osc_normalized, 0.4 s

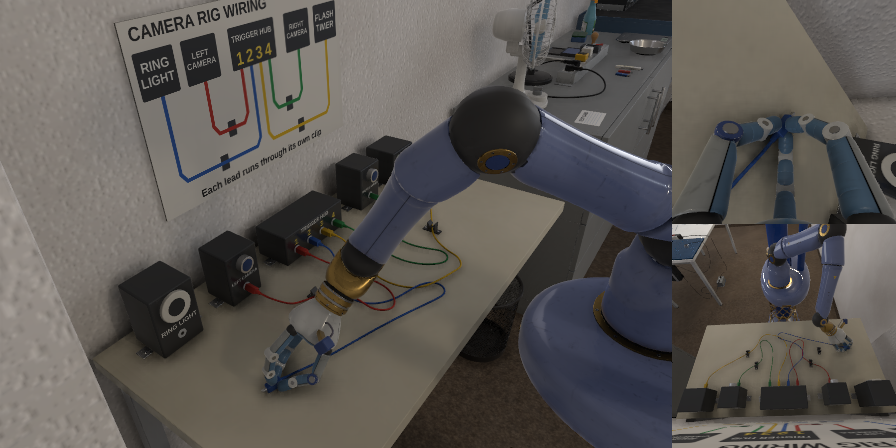R 517 354 796, 24 67 -71, 93 4 36, 9, tips 0 -12 144, 9 5 143, -12 10 145. Base. Camera 72 730 1456, 53 -66 -54, -80 -60 -5

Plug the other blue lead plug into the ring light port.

[0.003, -0.001, 0.091, 0.000, 0.000, 0.000, 1.00, 0.000, 0.020, -0.012, -0.017, -0.012, -0.008, 0.028, -0.015, -0.020, 0.000, 0.000, 0.000]
